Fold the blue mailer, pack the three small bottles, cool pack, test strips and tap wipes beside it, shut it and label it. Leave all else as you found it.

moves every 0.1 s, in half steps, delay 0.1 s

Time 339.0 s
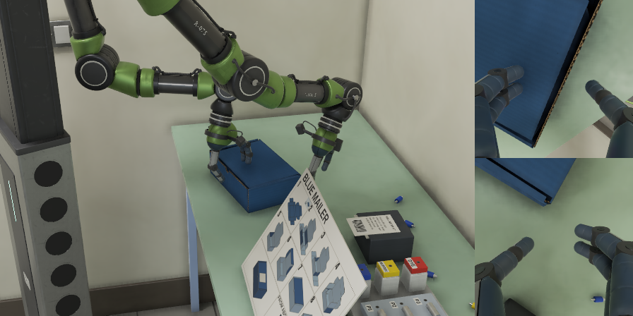C529 R555737651496597523552482583045t500469645i512531646m488531646e496653609 L498739667527596512432527432071t500545645i512457646m488456646e409669674

R509484393493560446500t500499500i500499500m500500501 L526460548477444507500t500489500i500511500m500511500
R506486390496562438500 L530466557475442506500t500496500i500504500m500503500
R502490390500562436500t500499500i500500501m500501500 L534470563475440506500t500488498i500508499m500509499
R502494390503564433500t500500501 L534474567475440506500t500495500i500505500m500506500
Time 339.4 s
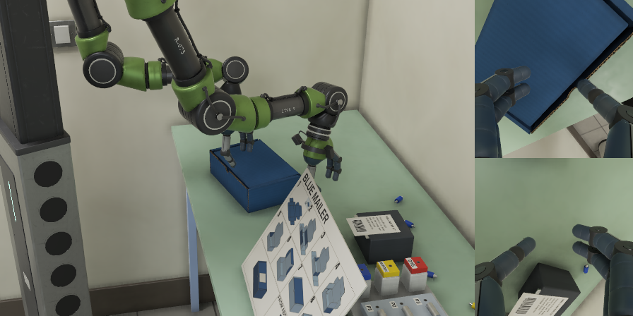C529 R557735634534593515569465563044t500469645i512530646m488530647e476665594 L503733675520598506456514411054t500536645i512465646m488464646e413668677

R500500394508562433500t500501500i500499500m500498499 L537476571475440506500t500488500i500511500m500512500
R499506395510560432500t500505499i500495499m500494499 L538478574473440505500t500489501i500511501m500511501
R499512400514558434500t500502500i500497499m500499500 L537478575473440505500t500489500i500511500m500512500
R501516405518556435500t500506499i500495499m500496500 L534480576473442505500t500489500i500512500m500512500
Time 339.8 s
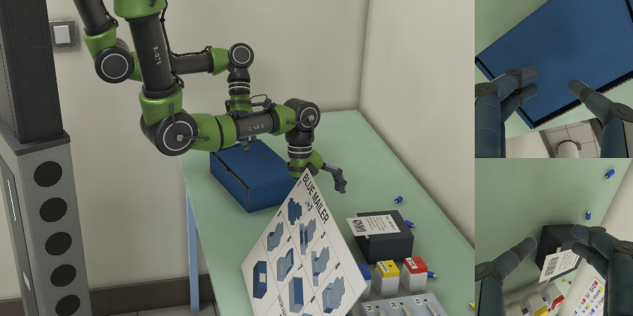C529 R559736616568574502568437537038t500472645i512527646m488527646e457670583 L509730686516599497488499401028t500523645i512477647m488477647e419666681

R502520412521552437500t500500501i500499500m500500501 L533480574473444505500t500495500i500505500m500506500
R503524419524548441500i500500501 L532482573471446504500t500496500i500505500m500505500
R502522436521538452500 L525484559476456504500t500496500i500505500m500505500
R498514462515524469500i500501500 L515490538486472502500t500496500m500506500
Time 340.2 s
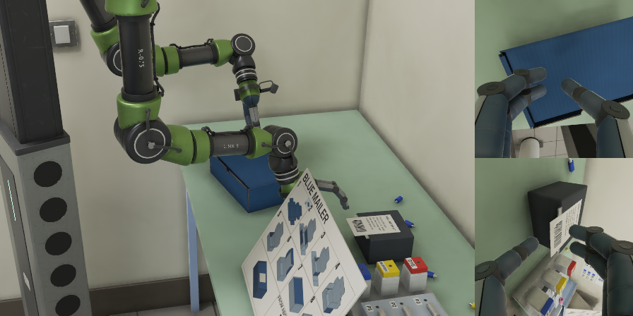C529 R560739603586549487550414511037t500472646i512527647m488527647e446670577 L514727698515598487518484403014t500516645i512485647m488485647e423664687

Lt500496500i500505500m500506500
R498502495 Lt500496500i500505500m500506500
Lt500496500i500505500m500506500
Lt500496500i500505500m500506500
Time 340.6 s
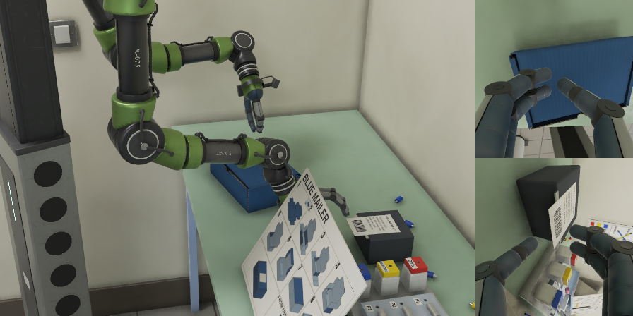C529 R560739600589544484545411506038t500472646i512527646m488527647e444670577 L515726700515598485524482405003t500511645i512490647m488492647e424663688

R503500499t500501500m500499500 Lt500496500i500505500
R517506497499500497500i500499500 Lt500496500i500504500
R534514494t500504500i500496500m500495500 Lt500494498i500505498m500506498
R546518491500502496500t500505500m500495500 Lt500486493i500512495m500512494
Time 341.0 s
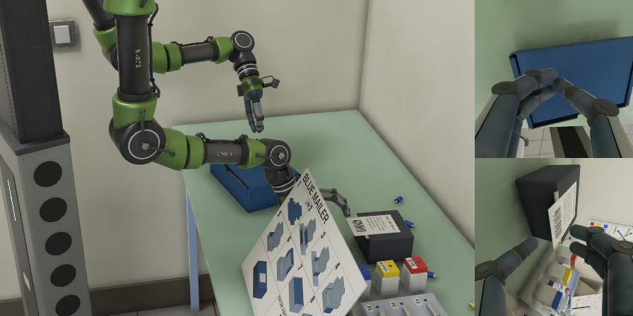C529 R562740600589543484544410506035t500474646i512526646m488525647e446670578 L515726700516598485524482405000t500506645i512495646m488496647e424663688

R548520492t500505500i500496500m500494500 L498498499t500478486i500518490m500518489
R538514494t500504500i500496500 Lt500477485i500519489m500519488
R524510496t500505500i500496500m500494500 Lt500479487m500518490
Rt500505500i500496500m500494500 Li500516491
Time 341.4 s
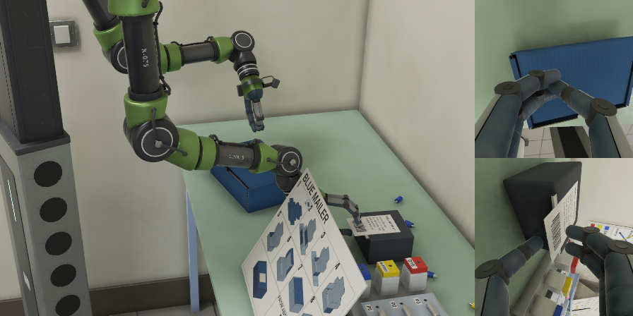C529 R569743599589542484543410506023t500479646i512521646m488519647e453670580 L515726700516598485524482405000t500501642i512499644m488500645e424663688

Rt500505500i500496500m500494500
Rt500505500i500496500m500494500
Rt500505500i500496500m500494500
Rt500505500i500496500m500494500
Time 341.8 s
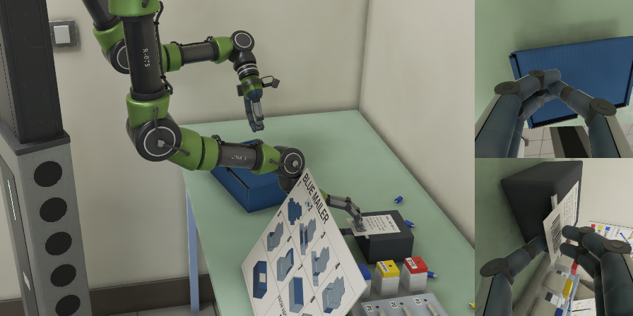C529 R570743599589542484543410506011t500486646i512516646m488512647e453670581 L515726700516598485524482405000t500501642i512499644m488500645e424664688

Rt500505500i500496500m500494500
Rt500505500i500496501m500494500
R498498499t500505500i500496500
R498494499t500505500i500495500m500498499
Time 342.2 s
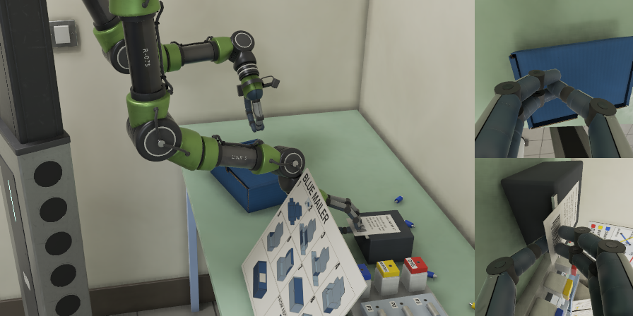C529 R570743599589542484543410506002t500491646i512512647m488507648e453670581 L515726700516598485524482405000t500501642i512499644m488500645e424663688

R498488499t500500499i500494500
R503478499i500495500
R506466501t500504498i500499499m500496498
R513452502t500509497i500498498m500494498
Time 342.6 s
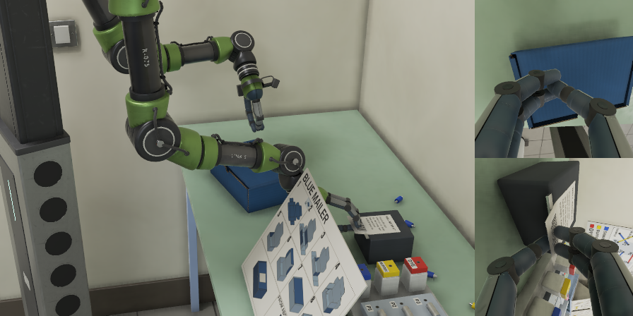C529 R570741599589542484543410506000t500491645i512508647m488506647e453670581 L515726700516598485524482405000t500501642i512499644m488500645e424664688

R519440502t500512496i500495497m500492497
R527430504m500491496
R536422504m500490496
R539418506i500493497
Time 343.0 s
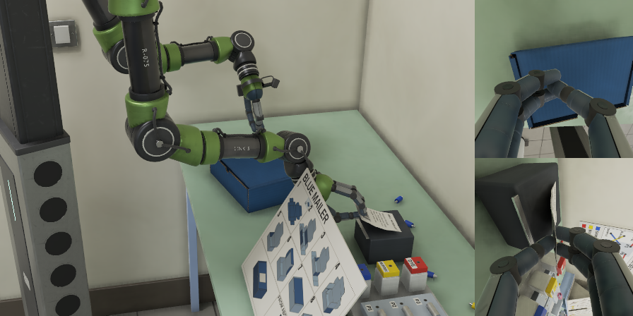C529 R574731599589542484543410506000t500494645i512508646m488506647e453670581 L515726700516598485524482405000t500501642i512499644m488500645e424664688

R538418509499500497500
R516428523499498497500
R491440542499494497500
R461454563500492500500
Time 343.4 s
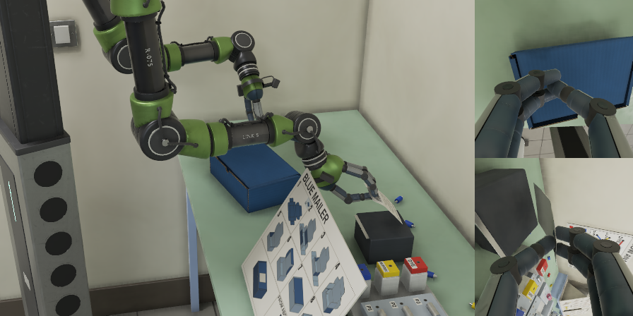C529 R578719603590541485543410506000t500494645i512508646m488506647e455670581 L515726700516598485524482405000t500501642i512499644m488500645e424664688

R438468579500490500500
R419480590499488502500
R407488597499486502500
R397494604500484500500
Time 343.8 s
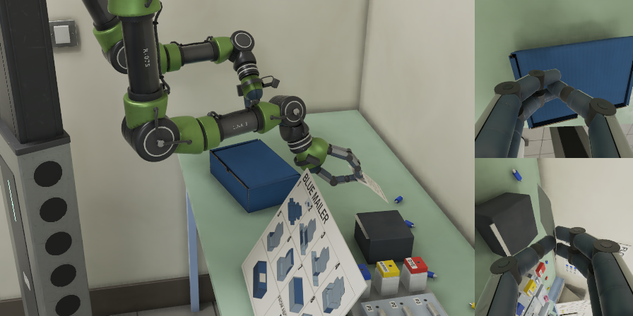C529 R567715616590542490543410509000t500494645i512508646m488506647e450670579 L515726700516598485524482405000t500501642i512499644m488500645e424664688

R391496607500484500500
R387500610502484501500
R386502612502484501500
R385502611502486501500
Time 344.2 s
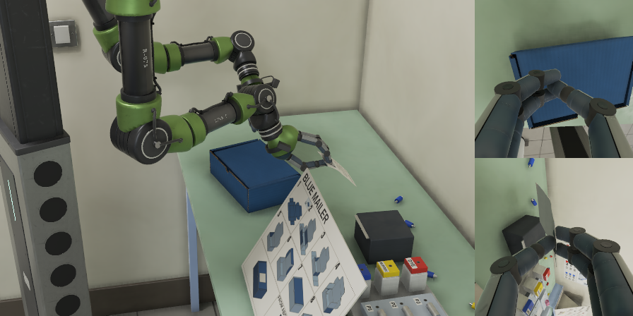C529 R549715634591542497542410513000t500494645i512508646m488506647e447670576 L515726700516598485524482405000t500501642i512499644m488500645e424663688

R386502609500486500500
R386500607500486500500
R389500607502484501500
R391500603502486501500
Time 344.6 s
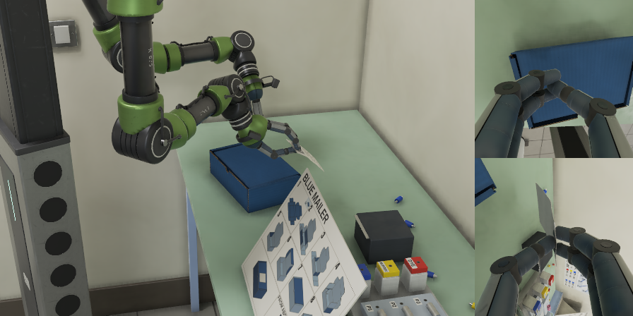C529 R531715652591542504541410516000t500494645i512508646m488506647e449670576 L515726700516598485524482405000t500501642i512499644m488500645e424663688

R393500602502486501500
R398498597500486500500
R407498588500488500500
R432498563
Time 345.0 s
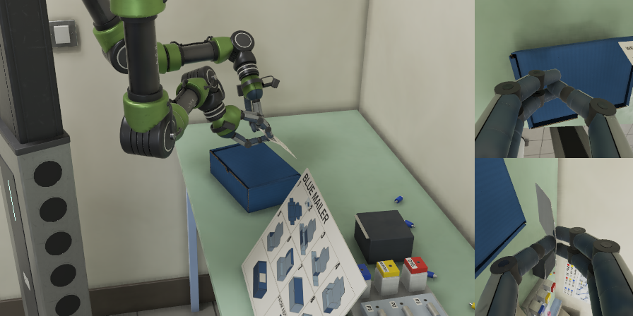C529 R515715668590542511539410519000t500494645i512508646m488506647e451670582 L515726700516598485524482405000t500501642i512499644m488500645e424663688

R461500535502494501500
hold
hold
hold
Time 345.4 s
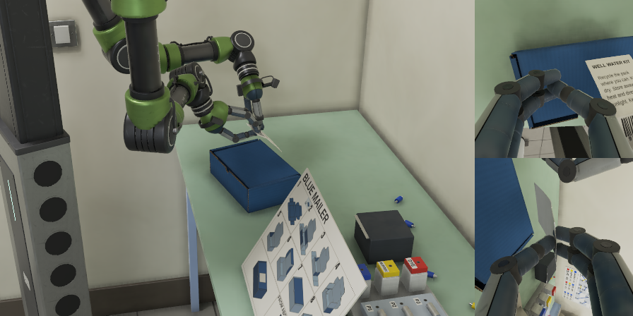C529 R510715673590542513539410519000t500494645i512508646m488506647e451670584 L515726700516598485524482405000t500501642i512499644m488500645e424663688

R499498497500500500500
R499512497500498500500 L498500499497496501500
R499538497500496500500 L499500497496492503500
R499558497499494502500 L500502496494488504500
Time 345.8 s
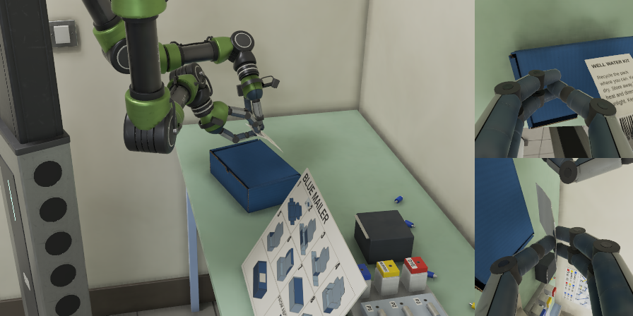C529 R511717673590542514539410519000t500494645i512508646m488506647e451670584 L515726700515598485525481405000t500501642i512499644m488500645e424663688

R499562497499494502500 L502502492494486504500
R495552496497494505500 L503502488494486504500
R488540492496496509500 L506502483494488504500
R482532491494498513500 L511502472492488503500
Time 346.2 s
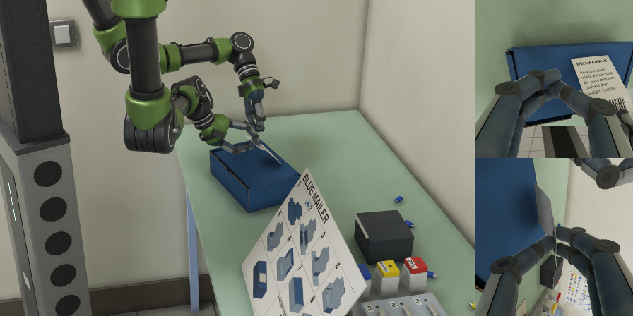C529 R510726672588544516540411522000t500494645i512508646m488506647e452670584 L516727699514597482533478408000t500501642i512499644m488500645e424664688

R479530488490500517500t500508497i500492496 L518504462492490503500
R478530490489500519500 L523504451493492501500
R481532489488500521500 L527506444491494500500
R485532490490500520500 L528508438492496498500
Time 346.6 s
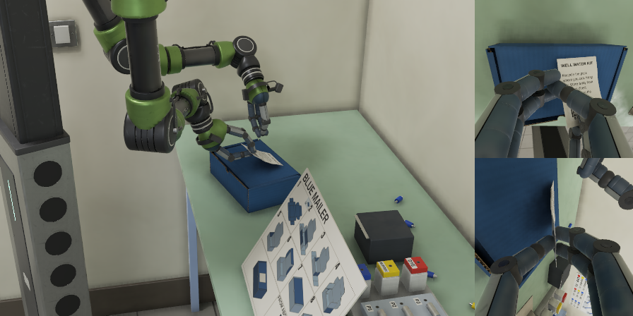C529 R507731671584553514549417527000t500494645i512507646m488506647e452670585 L519728692514597479538475411000t500501642i512499644m488500645e425663687

R488528492491500518500 L528512438492496498500
R491520496493500514500 L525518443492496498500
R493512497 L522526450492496498500
L515536463493496497500
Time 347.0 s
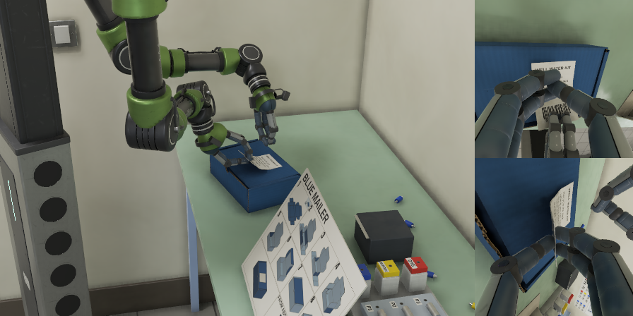C529 R505735670579561511556422530000t500494646i512507646m488506647e452670587 L524731682515596475539471413000t500501642i512499644m488500645e428662685

R498502499 L509544477494496495500
L503548490495494496500
L500546496495496496500
L496538498497496496500
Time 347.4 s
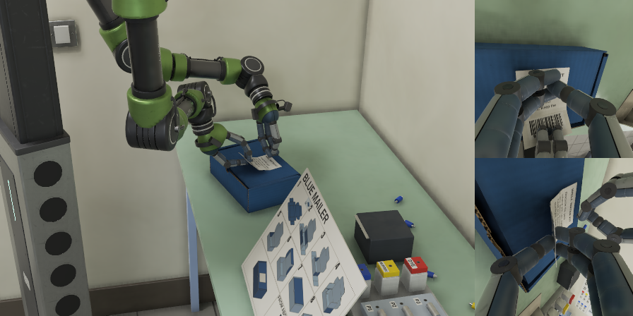C529 R505736670578561511556423530000t500494646i512507646m488506647e452670587 L525738680518594472541467415000t500501642i512499644m488500645e430662686

L496530498498498495500
L498520499
L498510499499502497500
Lm500515491
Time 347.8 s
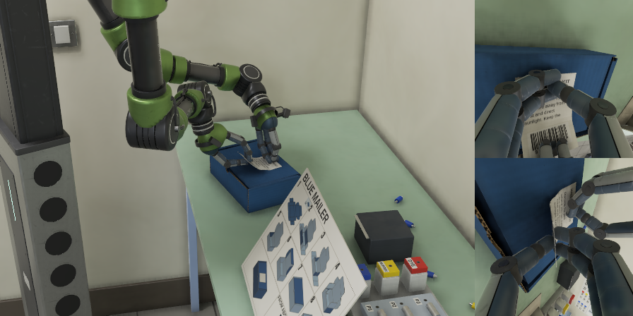C529 R505736670578561511556423530000t500494646i512507646m488506647e452669587 L525741680520594471541465416000t500501642i512499644m488501644e431661686

hold
hold
hold
hold
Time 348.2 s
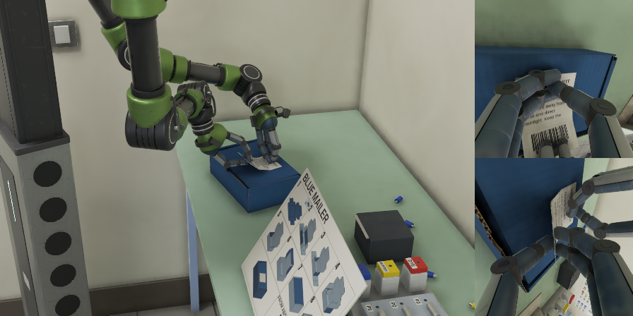C529 R505736670578561511556423530000t500494646i512507646m488506647e452669587 L525741680520593470540465415000t500501642i512500644m488501644e431661686

hold
R502500501
hold
hold
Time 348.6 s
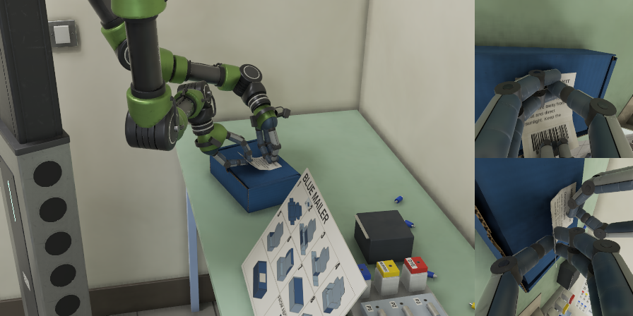C529 R505736670578561511556423530000t500494646i512507645m488506647e452669587 L525741680520593471540465415000t500501642i512500644m488501644e431661686

hold
Rt500504498i500497499m500495498
Rt500500499i500500501m500499500
Rt500498500i500502500m500502500
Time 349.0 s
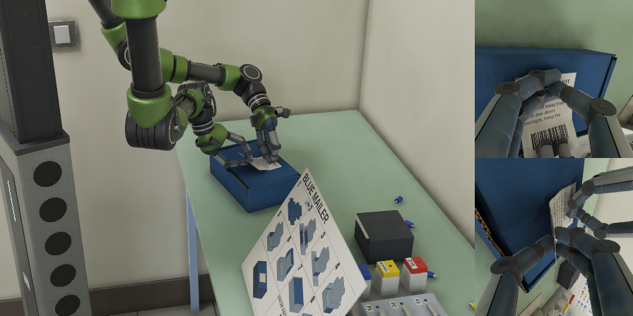C529 R505736670578561511556423530000t500493646i512507646m488506647e452669587 L525741680520593471540465415000t500501642i512500644m488501644e431661686

Rt500497500i500503500m500503500
Rt500496500i500504500m500504500
Rt500491500i500509500m500509500
Rt500487500i500510501m500511500
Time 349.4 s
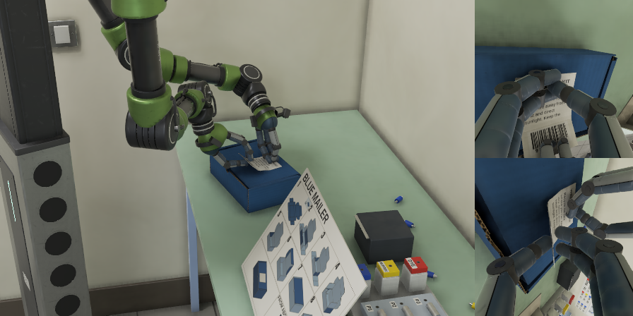C529 R505736670578561511556423530006t500488646i512512646m488511647e453669587 L525741680520593470540465415000t500501642i512500644m488501644e431661686

Rt500487500i500507501
Rt500490499
Rt500492499i500503500m500504499
hold
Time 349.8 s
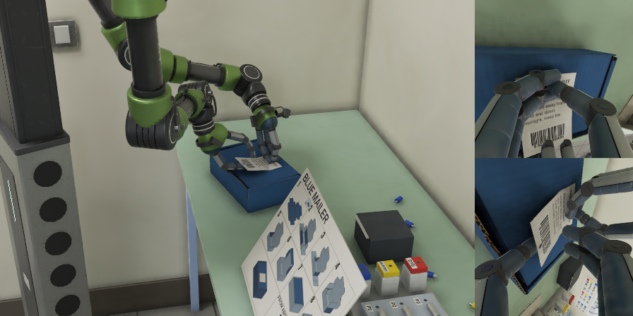C529 R506736670578561511556423530027t500475645i512519647m488520647e453669588 L525741680520593470540465415000t500501642i512500644m488501644e431661686

R495498496t500497500
Rt500499500
R492498494t500501500
R481494489501500503500
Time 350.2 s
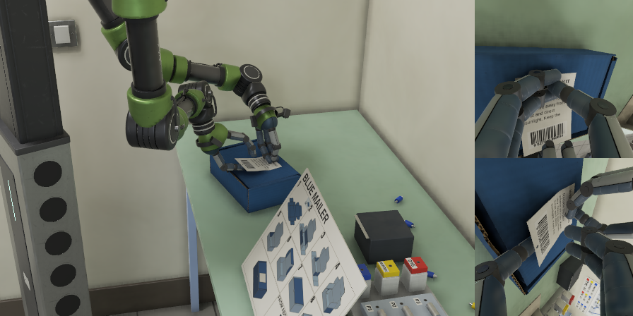C529 R506736670579561511556423530030t500474645i512521647m488521646e452669587 L525741680520593470540465415000t500501642i512500644m488501644e431661686

R467490480501498503500t500498500i500499500
R440488467501490507500t500500501i500502500m500502500
R421486451497482512500t500498500i500505500m500504500 L496504498504500502500
R420482435495476515500 L498498499511500505500
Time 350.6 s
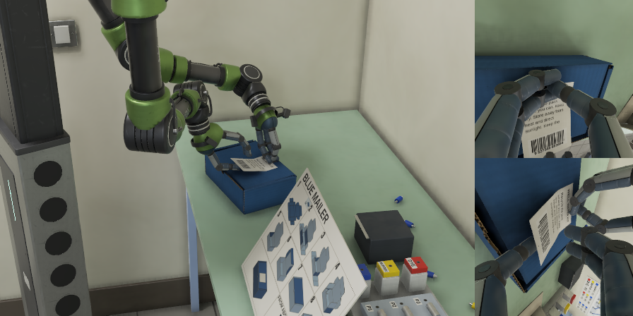C529 R499734666576563515557424532031t500474646i512522647m488523646e451670581 L525741680519594471540465415000t500501642i512500644m488502644e431661686

R436476421492472516500t500496500i500505500m500504500 L499488497517500510500t500482489m500514492
R462476408491470518500 L494480495525502517500t500489493i500509495m500508495
R482474398489468519500t500495500i500504500m500504500 L491474491533502520500t500501500i500499500m500498500
R502470390487468518500t500496500 L480482486538502523500t500513503i500488502m500486502
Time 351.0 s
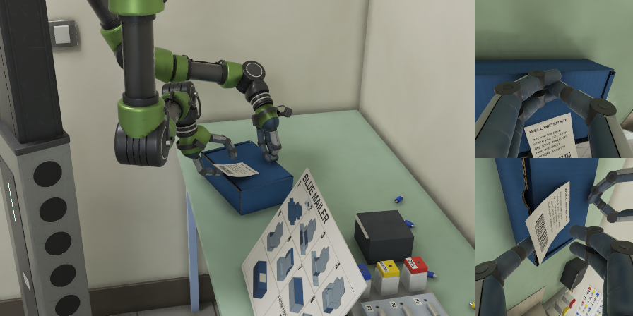C529 R491731655568570522558430543039t500471646i512527647m488526646e449669568 L525740680514597479541476412000t500501642i512499644m488500644e431661685

R513466384487468518500t500495500i500504500m500505500 L473492483539500521500t500514504i500488502m500486502
R523464382485468517500t500496500i500503500 L475504483532498516500
R530464381485470517500t500495500i500504500m500504500 L481512489524498509500
R533462385484470515500t500496500 L488518492515496505500
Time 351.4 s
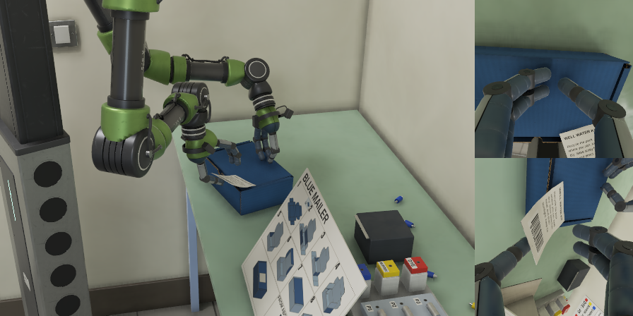C529 R494726635554579529555442560050t500465646i512531647m488532646e438664551 L521739677502600500543499410011t500515646i512487647m488486647e428663680

R536462388482472514500t500495500i500505500m500504500 L493522497510498503500
R536462393481472511500
R538466398481472511500t500495499i500505500m500505500 L496514500503498499500
R536470411481472511500 L495502502
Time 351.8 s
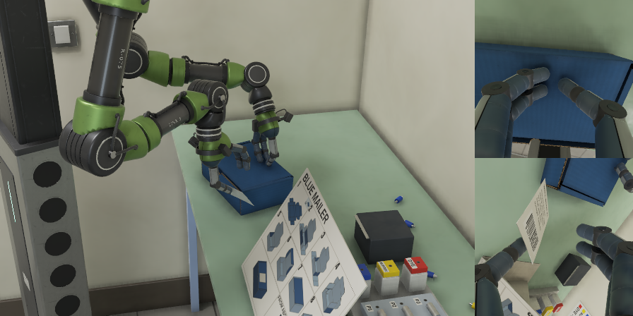C529 R500720617542586529548451573059t500460645i512536647m488535646e424662552 L520740677502600504544503410010t500513645i512486647m488486647e429663679

R535474423481470511500 L488492501
R529480440482470509500t500499500 L471486491499502502500t500503501
R523486456484468510500t500501501 L454486480498502504500t500502501
R516492472487468509500 L453494478
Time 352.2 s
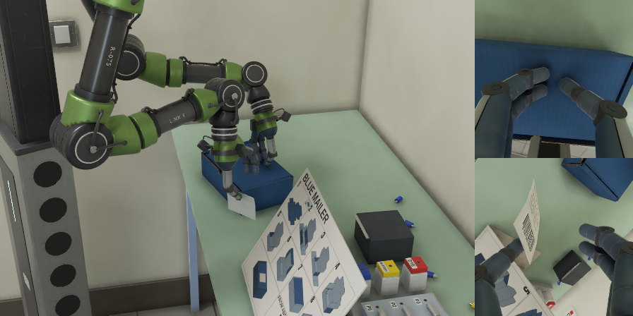C529 R505716607532591528537461584063t500457645i512538647m488538646e420662560 L517739676501600504544503410013t500516646i512486647m488486647e424664678

R510494483489470508500t500502501 L462508482t500499500
R507498490494474508500t500502500 L478518490501500498500
R506500496497478507500t500502500 L491522496
R503500499499484506500t500502500
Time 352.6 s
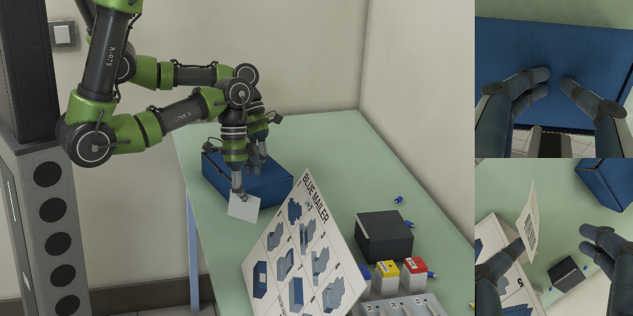C529 R506716604523593528525466591061t500459646i512538647m488538646e421664564 L513741673501600504544503410011t500514645i512486647m488486647e420666677

R501500503500488504500t500502500 L496512503t500501500
L496502505503498499500
R498500504501496503500 L490490502
L473486492500500500500t500502501
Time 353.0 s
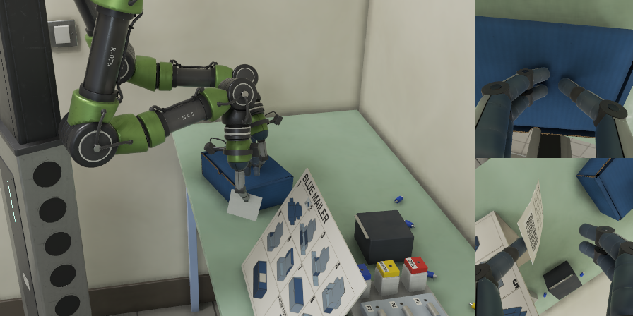C529 R506716605519594530521467592060t500461646i512538647m488538646e422664565 L513741673502600505544503410012t500515645i512486647m488486646e419666677

R496498503500500500500 L457486479498502504500
L455496478
R494498499499502497500 L462508482499500502500t500499500
R495498497 L478518490
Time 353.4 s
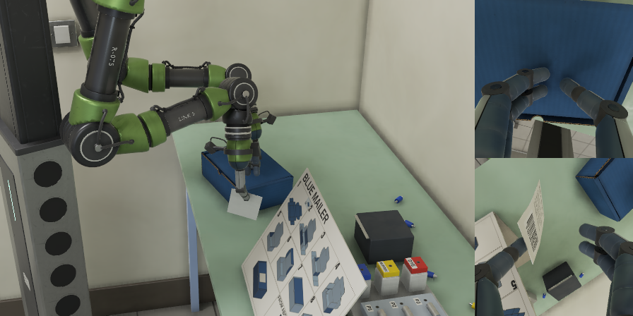C529 R506716605519594530521467592059t500461646i512538647m488538646e422664565 L507739671501600504544503410013t500516645i512486647m488486646e415667676

R496498498499500497500 L491520496501500498500
R498498499500496500500 L496516498
R500498500499494502500 Lt500501501
R501498498500492504500 L496502503t500502501
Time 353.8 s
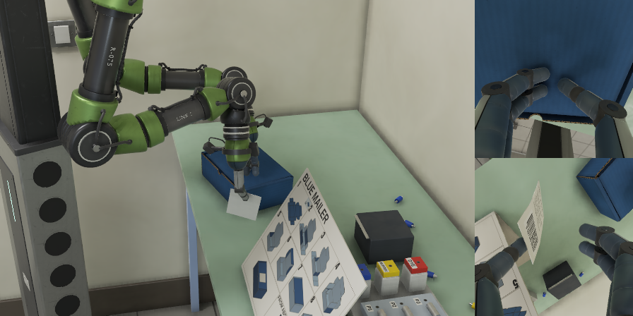C529 R505716605519594529520467592059t500461646i512538647m488538646e422664565 L506741670502600504544503410010t500513645i512486647m488486646e412668676

R503498499500490504500 L496486503t500503501
R503498499502488505500 L496458503500500500500
R500496500504486506500 L496432503498500499500t500502501
L496438500t500500501
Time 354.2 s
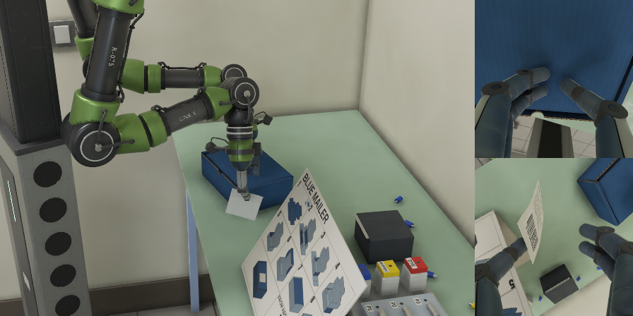C529 R506716605514594531515467593059t500461646i512538647m488538646e423665566 L506736670502600504544503410013t500516646i512486647m488486647e411668676

R496496498501494503500 Lt500499500
hold
hold
Rt500499500
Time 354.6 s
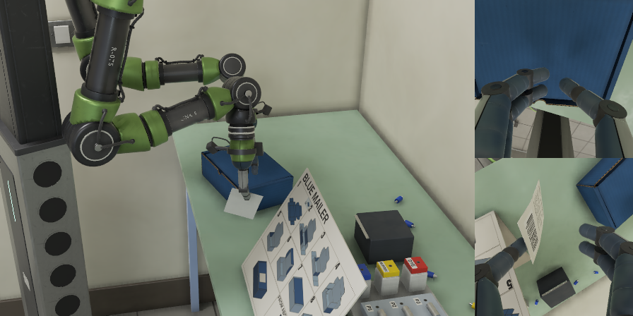C529 R506715605512594532513466593059t500461646i512538647m488538646e423665567 L505732670502600503543502410012t500515646i512486647m488486647e410668676

hold
hold
hold
R496500500
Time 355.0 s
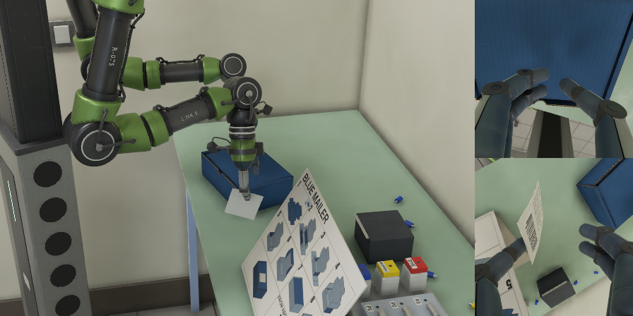C529 R506715605512594532513467593060t500460646i512538647m488538646e423665567 L505732670502600503544502410012t500515646i512486647m488486647e411668676

R496500500
hold
hold
Rt500500499
R496498503501502498500 L498498504498500499500t500499500i500501500
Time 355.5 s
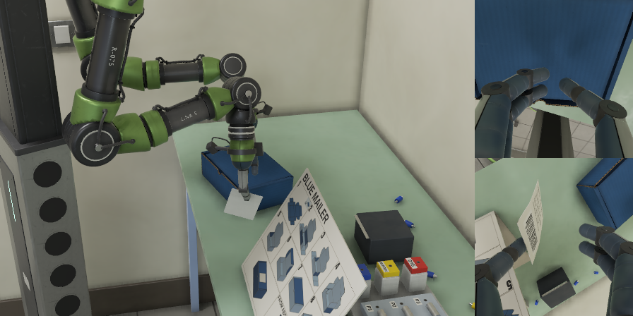C529 R506715605512594532513467593060t500460646i512538647m488538646e423665567 L505732670502600503544502410012t500515646i512486647m488486647e411668676

R496494522505510494500t500504500i500497500m500497500 L498496519495500497500m500501500
R496490545511522485500t500507500i500494500m500495500 L498492537490500497500m500501500
R496488564516530481500t500509499i500493499m500493499 L498490555488498497500t500496499i500503499m500503499
R496486573519536478500t500504500i500496500m500496500 L499488562487498496500t500498500i500502500m500503500
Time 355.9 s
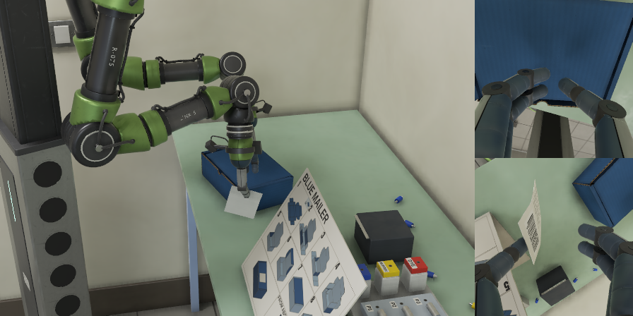C529 R506715609519592534518463591052t500465645i512534647m488535646e423664563 L505731673503600500544499410010t500514646i512487647m488486646e411668677

R498486579521536479500t500504499i500497499m500497499 L499486566487498496500t500496498i500503499m500503499
R497486581523538480500t500499500i500501500m500500501 L498486565486498493500t500499500i500502500m500502500
R496488582523538480500t500502500i500499500m500499500 L498486564486498493500t500498499
R496490582524538478500t500499500i500501500m500501500 L497486561486498491500t500493497i500505498m500505498
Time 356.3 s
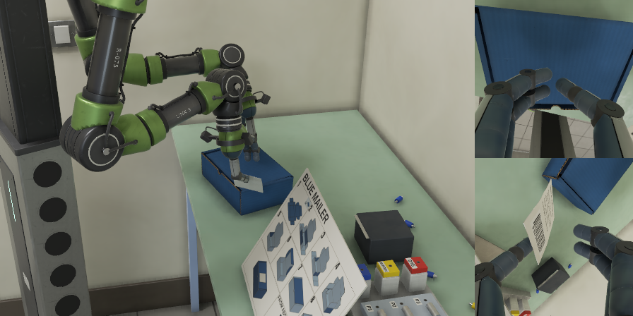C529 R506713620535586537529452583045t500469644i512531646m488531646e425664559 L506729682505600493544492411004t500511644i512490646m488489646e412668679

R495492584522536477500t500502500i500499500m500499500 L497486556486498491500t500497501i500504501m500504501
R494496586521536479500t500499500i500501500m500501500 L497488552486498491500i500503501m500503501
R494500586521536479500t500501500i500499500m500499500 L496490545488500492500t500500502i500503501m500502501
R495502589521538479500t500499500i500501500m500501500 L497492539488500492500t500499500i500502500
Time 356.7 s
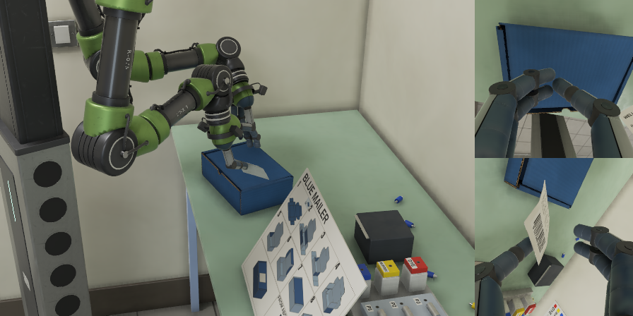C529 R506711633553576538538439570045t500469644i512531646m488532646e433665555 L506727692510598485545482412000t500507645i512493647m488493646e412668682

R494504586521538479500t500501500i500499500m500499500 L496496527490500493500t500490495i500508496m500508496
R493504588524538478500t500499500i500501500m500501500 L497496516490500493500t500481490i500515493m500515493
R492506585524538478500t500501500i500499500m500499500 Lt500477485i500519489m500519490
R494506586522538477500t500499500i500501500m500501500 L499498502493502497500t500479487i500518490
